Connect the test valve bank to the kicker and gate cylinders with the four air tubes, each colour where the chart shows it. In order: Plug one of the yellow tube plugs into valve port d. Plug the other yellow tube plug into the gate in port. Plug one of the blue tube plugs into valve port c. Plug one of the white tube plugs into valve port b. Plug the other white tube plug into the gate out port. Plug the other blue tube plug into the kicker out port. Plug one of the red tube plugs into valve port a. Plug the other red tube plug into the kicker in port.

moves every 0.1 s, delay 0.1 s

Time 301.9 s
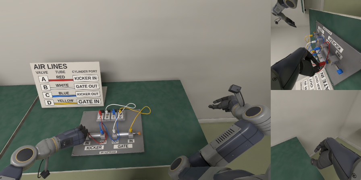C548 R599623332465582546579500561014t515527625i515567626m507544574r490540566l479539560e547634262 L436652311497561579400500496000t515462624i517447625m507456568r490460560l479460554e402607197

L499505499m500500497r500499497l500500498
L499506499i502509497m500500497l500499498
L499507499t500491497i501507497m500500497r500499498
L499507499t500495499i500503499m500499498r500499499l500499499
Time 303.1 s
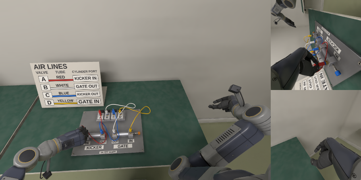C548 R599623332465582546579500561014t515527625i515567626m507544574r490540566l479539560e547634262 L436654311497560580400501496000t512461623i516445625m507456566r490458559l478459554e403609197

L498500500499500501500
L498499500
hold
L499501500500500500500t503495499
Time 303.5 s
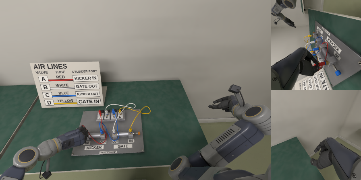C548 R599623332465582546579500561014t515527625i515567626m507544574r490540566l479539560e547634262 L436654311497561579400500496000t512461624i516445626m507455565r490458558l479459553e403609197

hold
hold
Lt503500500i501502499m500501501r500500501l500500501
L498502499t503501500i500501499
L498503499t503504501i500498500m500501503r500501504l500500502
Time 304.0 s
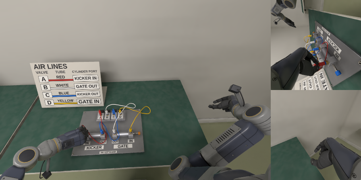C548 R599623332465582546579500561014t515527625i515567626m507544574r490540566l479539560e547634262 L436654311497561579400501496000t513461624i516444625m507456566r490458559l479459554e403609197

L499505499499500501500t501507501i499495500m500500505r500501505l500500503
L500508499t500507500i499494500l500500503
L500509498t501506500i500495500r499500503
L500506498t501503500i500497500m499500502l500500502
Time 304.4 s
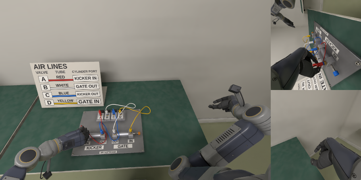C548 R599623332465582546579500561014t515527625i515567626m507544574r490540566l479539560e547634262 L436657311497562579400500496007t515469624i515438625m507456571r490459564l479459557e404609197

L501503499i500499500m499500502r500500502
Lm500500502l500501501
Lt500499500m500500502l500501501
Lt500499500
Ll501501501
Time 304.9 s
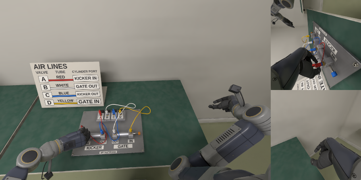C548 R599623332465582546579500561014t515527625i515567626m506544574r490540566l479539560e547634262 L436658311497562579400500496008t515469624i516437626m506456574r490459566l478460559e404610197

Lt500495500i500505500
hold
Lt500495500i501506500
Lt500499499i500502499
Lt500493498i501507498m500500499r500500499l500500499
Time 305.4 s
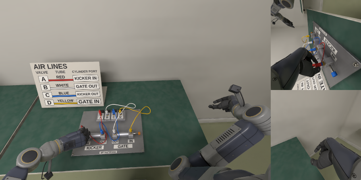C548 R599623332465582546579500561014t515527625i515567626m506544574r490540566l479539560e547634262 L436658311497562579400500496003t515466625i516440626m506456574r490460566l479461559e404610197

Lt501488496i502512496m500500497r500500497l500500497
Lt501485495i502515495
Lm500500497r500500497l501500497
Lm500500497r500500497l501499498
Lm500500497l501499498
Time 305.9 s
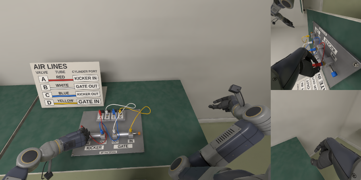C548 R599623332465582546579500561014t515527625i515567626m507544574r490540566l479539560e547634262 L436658311497562579400500496001t515465624i516441626m506456571r490460563l479461556e404610197

Lm500500497r500500497l500500498
hold
Lm500500497r500500497l500500498
hold
L500499498
L500498498m500500497r499499498l500499499
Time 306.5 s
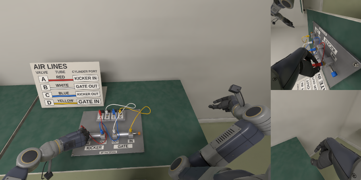C548 R599623332465582546579500561014t515527625i515567626m507544574r490540566l479539560e547634262 L436658310497562579400500496001t515465624i516441626m506455566r490460558l479460552e404610197

hold
L500497499
Lm500500499r500498499l500499499
L500497499
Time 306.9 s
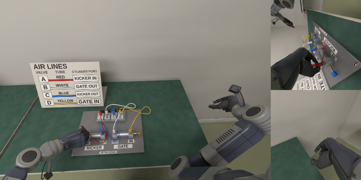C548 R599623331465582546579500561014t515527625i515567626m507544574r490540566l479539560e548634262 L436657310497562579400500496001t516465624i516441626m506455564r490459557l478459551e404610197

hold
hold
L501498498t500490497i502511496
L501500498t500496499i501504499
L500500497t500501500i500499500
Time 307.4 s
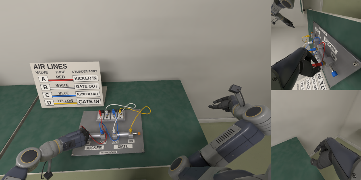C548 R599623331465582546579500561014t515527625i515567626m507544574r490540566l479539560e548634262 L436657310497562579400500496002t516465624i516441626m506455563r490457556l478458551e404610197

L500498495t500502500i499498500
L501495489t500503500i499497500e500492491
L501492483t500504500i499496500
L501489483t500504500i500495500m500500502r500502504l500501504
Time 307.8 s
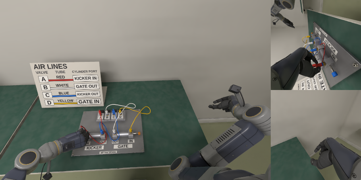C548 R599623332465582546579500561014t515527625i515567626m507544574r490540566l479539560e547634261 L436656307497561579400500496006t516468624i515438626m506455563r490457556l478458551e405607193

L501488486t499503500m500501507r500501504l500501503e508496486
L501486489t499502500m500501505r500500505l501502505e513501488
L501483492r500501505l500500503e515504490
L501481494m500501504r500501505l500500503e513504493
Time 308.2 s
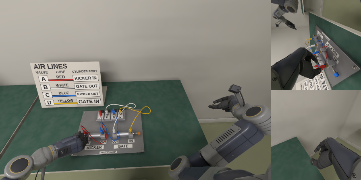C548 R599623332465582546579500561014t515527625i515567626m506544574r490540566l479539560e547634262 L436650302497561579400500496011t515471624i515434626m506456569r490458561l479460555e410606187

L500481496r500501503l500500502
L500487497r500500502
Lm500500502l500500501
Lm500499502l500500501
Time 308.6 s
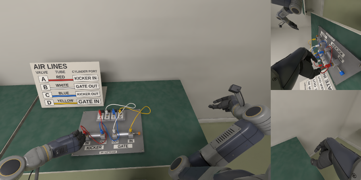C548 R599623332465582546579500561014t515527625i515567626m507544574r490540566l479539560e547634262 L436644301497562579400500496011t515472624i515434626m506458572r490460565l478460558e411606186

hold
Rt500497500i500503500 L500499499t500504500i500497500
Rt500488500i500511500 L497494495t500512500i500489500l501501501e509503496
Rt500480500i500519500 L492489489t500520500i500481500e517504492
Rt500475500i500524500 L487483483t500525500i500476500e519500487
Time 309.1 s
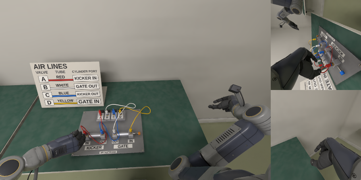C548 R599623332465582546579500561024t515520625i515574626m506544574r490540566l479539560e548634262 L436642300497562579400500496022t515479625i515427626m507457574r490460566l479461559e415607184

Rt500475499i500525499 L483479478t500524500i500477499e522500487
Rt500480498i500519498 L481478477t500518499i500483498e525505491
L480479478t500513498i500488498e521505494
L479480478e516506497
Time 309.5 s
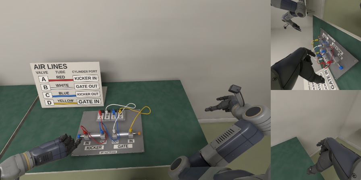C548 R599623332465582546579500561069t515490624i515603624m506544574r490540566l479539560e547634262 L428634291497561579400500496064t515507624i515399625m507457574r490460566l479461559e425608180

L478481478
L476481479e504501499
L475482480e503505503
L474483480
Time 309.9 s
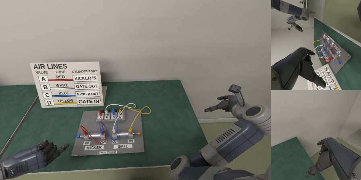C548 R599623332465582546579500561072t515488623i515605624m506544574r490540566l479539560e547634262 L418625281497561579400500496072t515512623i515394624m507457574r490460566l479461559e428609179

L474484481e495500503
L475486482e495504506
L478488485
L484491489
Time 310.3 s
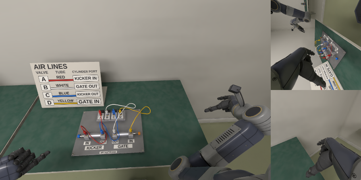C548 R599623332465582546579500561072t515488623i515605624m506544574r490540566l479539560e547634262 L407619274497561579400500496072t515512623i515395624m507457574r490460566l479461559e425609180

L488494492
L494497496
hold
hold
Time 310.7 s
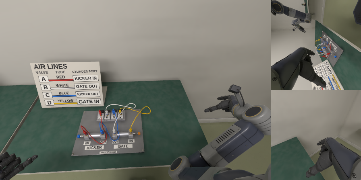C548 R599623332465582546579500561072t515488623i515605624m506544574r490540566l479539560e548634262 L402617271497562579400500496072t515512623i515395624m507457574r490460566l479461559e424608180

hold
hold
L501501499
hold
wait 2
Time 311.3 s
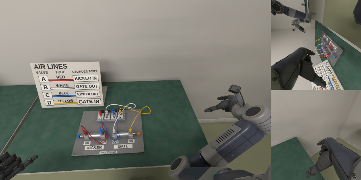C548 R599623332465582546579500561072t515488623i515605624m506544574r490540566l479539560e547634262 L403617271497562579400500496072t515512623i515395624m507457574r490460566l479461559e424608180

hold
hold
hold
hold
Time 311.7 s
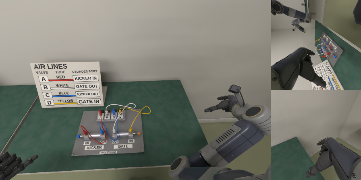C548 R599623332465582546579500561072t515488623i515605624m506544574r490540566l479539560e547634262 L403617271497562579400500496072t515512623i515395624m507457574r490460566l479461559e424608180

hold
hold
hold
hold
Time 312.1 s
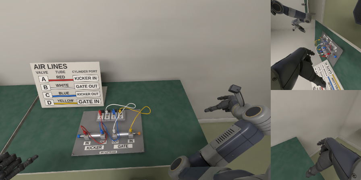C548 R599623332465582546579500561072t515488623i515605624m506544574r490540566l479539560e547634262 L403617271497562579400500496072t515512623i515395624m507457574r490460566l479461559e424608180

done
